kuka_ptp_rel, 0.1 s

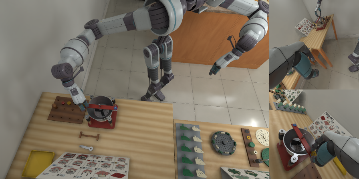R joints -49 27 82 105 89 -72 -39, 41 -811 187, 0 0 -100, 98 -20 0, 14, tips 20 40 153, 35 75 154, 9 75 153. L joints 76 52 -75 133 85 -60 -15, 414 23 226, -2 -2 -100, 2 100 -2, 23, tips 21 -28 153, 22 -88 154, 9 -54 93. Torso joints 546. Base. Camera 552 -855 1113, -36 34 -87, 64 77 3

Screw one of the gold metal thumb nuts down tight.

R: PTP_REL {A1 -0.10, A2 -1.18, A3 -0.17, A4 2.25, A5 -4.40, A6 1.94, A7 8.15}
R: GRIP(0.0)
L: GRIP(23.3)
